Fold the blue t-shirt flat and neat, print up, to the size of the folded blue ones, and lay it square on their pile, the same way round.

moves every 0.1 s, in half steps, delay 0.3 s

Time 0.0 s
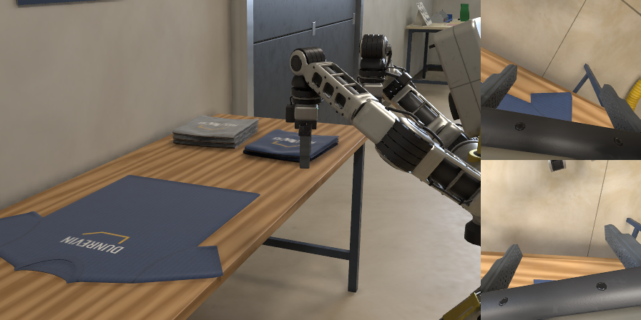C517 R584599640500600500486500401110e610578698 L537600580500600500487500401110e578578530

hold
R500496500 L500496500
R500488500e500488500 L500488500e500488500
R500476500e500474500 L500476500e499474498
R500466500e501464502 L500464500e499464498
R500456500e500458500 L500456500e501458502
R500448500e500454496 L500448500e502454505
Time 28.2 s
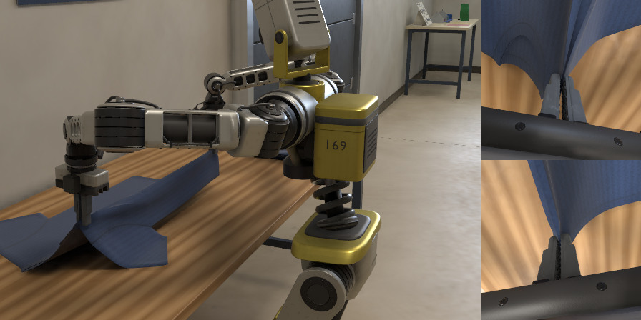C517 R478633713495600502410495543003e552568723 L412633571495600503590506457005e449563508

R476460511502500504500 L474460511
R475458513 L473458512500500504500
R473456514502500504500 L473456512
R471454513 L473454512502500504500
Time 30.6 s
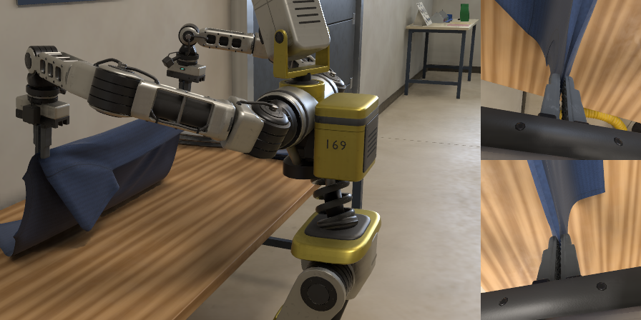C517 R455597724488599506410486542003e533555717 L389597581487599506590514458005e444550525

hold
hold
hold
hold
hold
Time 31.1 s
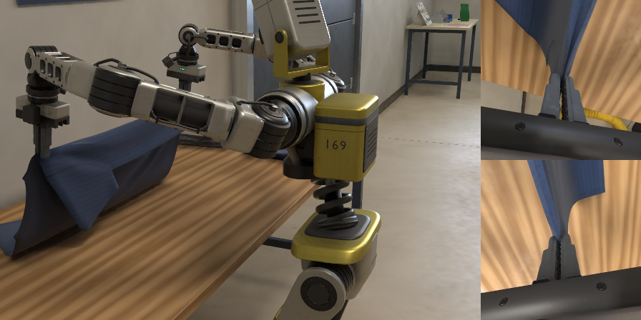C517 R455597724488599506410486542003e533555717 L389597581487599506590514458005e444550525

hold
R502508499 L502508499
R504516498 L504516498501500502500
R507522497 L506522495
R509522496 L508524494
R513524494499498503500 L511526495
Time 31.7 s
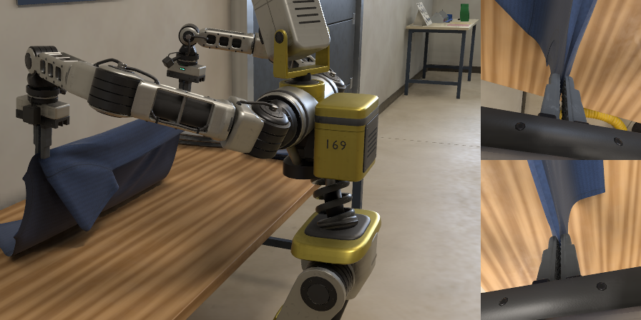C517 R456598724488599506410486542003e534555717 L389598581487599506590514458005e444550525

R515524493 L515524493
R518522492e522502505 L519522489
R524522489 L523522488501500502500
R529520487501500502500 L527520486
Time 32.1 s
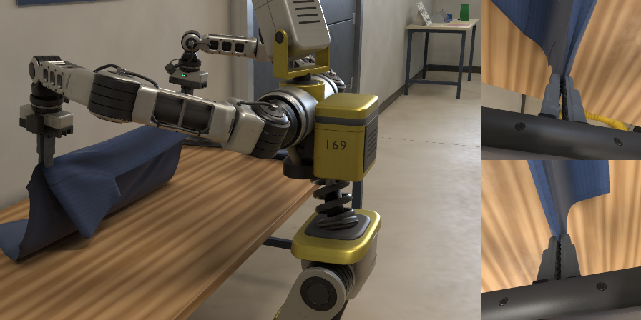C517 R457603723487599506410486542003e536558719 L391603580487599506590515458005e444552522

R533520485 L531518486
R535520484 L535518484
R535520484 L535520484501500502500e515504469
R533522485501500502500 L532524483e516502471
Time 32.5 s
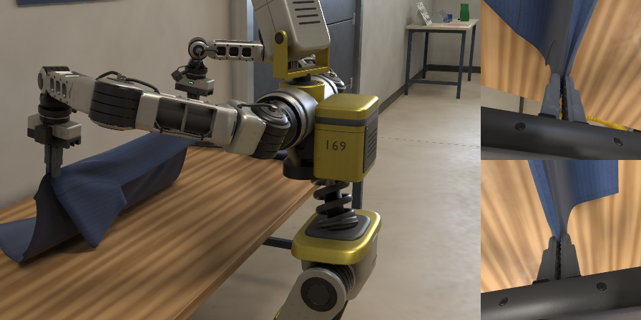C517 R462607721487599506410485541003e542559720 L395608578486599507590515458005e446555516

R533524485 L532526483
R531526486501500502500 L531526486501500502500
R529526487 L529526487
R527528488501500502500 L527528488501500502500
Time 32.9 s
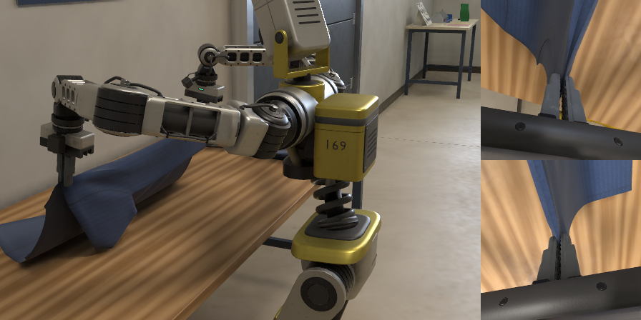C517 R470613717485599506410484541003e549562722 L403613575485599507589516458005e449556510

R527528488 L527528486
R527526488 L525526487
R524526489501500502500 L523526488501500502500
R522524490 L521524488
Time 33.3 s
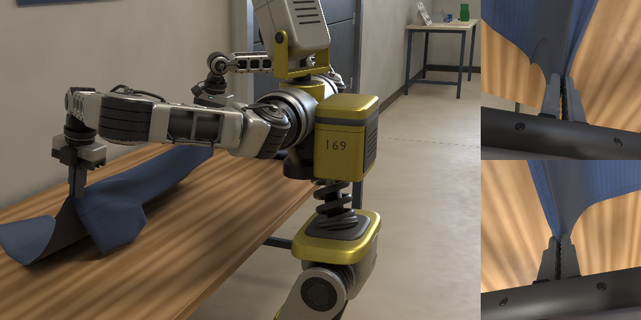C517 R476618714484598507411483541003e556565722 L409619572484598508589518459005e452559504

R520524491 L522524490
R518522492 L518522492501500502500
R516520493501500502500 L516520493
R515516493 L515518493
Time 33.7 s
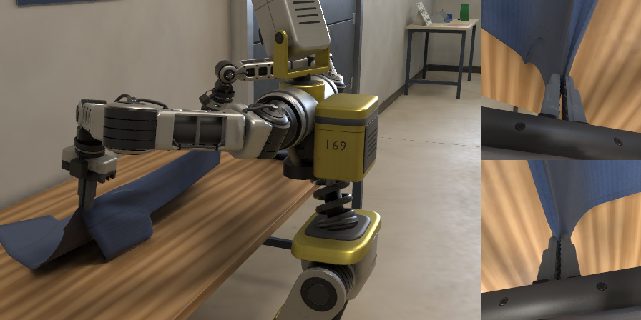C517 R482624712483598507411482541003e561568723 L415624569483598508589519459005e455562500

R513514494 L511516495
R507510497 L505508498
L502502499
hold
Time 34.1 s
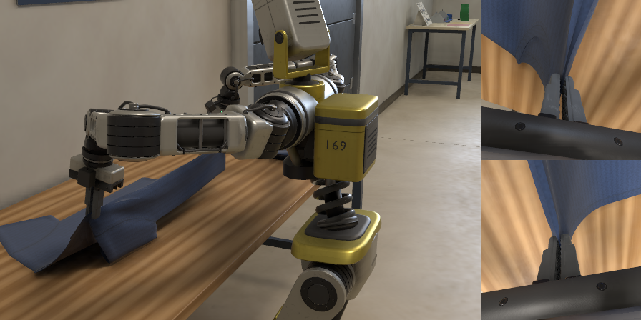C517 R485628710482598507411481541003e565570722 L418629567482598508589520459005e456564497

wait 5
R502508499 L503506497
R506516499 L505514496
R508520499503502501500 L506520495501500502500
R507520497 L509522496
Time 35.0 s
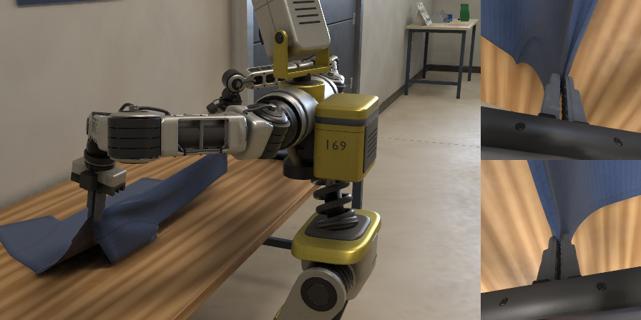C517 R486630709483598507411481541003e566570722 L419630567482598508589519459005e456564497

R511522495 L513522494
R513522494501500502500 L515522493499502503500
R516520493 L516522491
R518520492501500502500 L517520490501500502500
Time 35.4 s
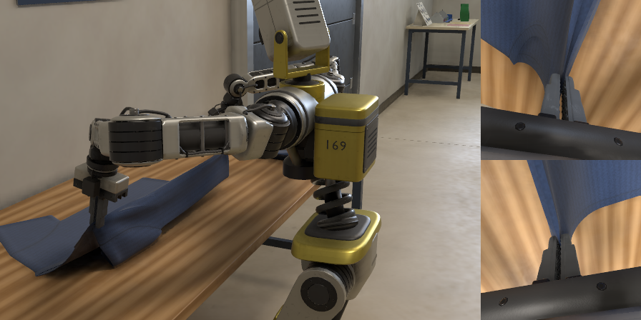C517 R487633709482598508411480542003e567571722 L420633566482598509589520459005e457566496

R522520490502500504500 L521518488
R526518489 L526516489502500504500
R531516486502500504500 L529516487
R533516485 L532518483501500502500
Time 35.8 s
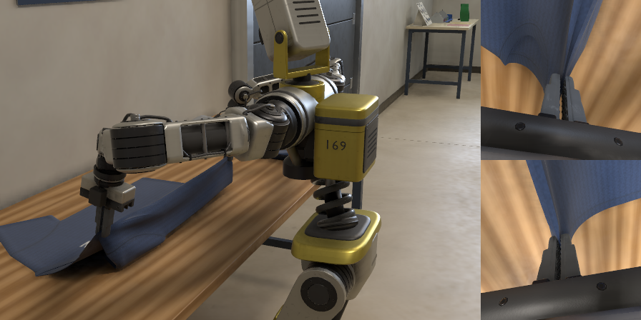C517 R491638707481598509411479542003e570573722 L424639565481598509588521458005e459568494

R531518486501500502500 L532518483501500502500
R529520487503500503500 L531518486502500504500
R529520487 L529522487502500505500
R529522487502500505500 L527524486502500505500
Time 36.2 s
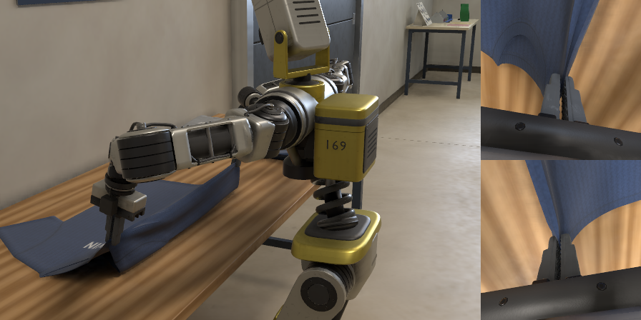C517 R497642704479597510412477541003e576575720 L430642562479597510588523458005e463571490

R526524489502500505500 L525524487502500505500
R526526489502500505500 L524526489
R524526489502500505500 L524526489502500504500
R522526490502500505500 L523524488502500505500
